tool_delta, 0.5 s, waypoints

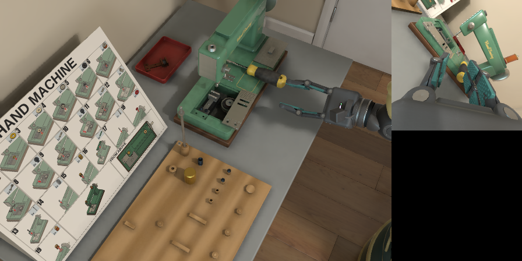R 224 745 617, -83 24 50, 26 -63 73, 43. Base. Camera 840, -1 82 57, 100 1 0

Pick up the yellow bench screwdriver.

R457523509485507421506 B500500500
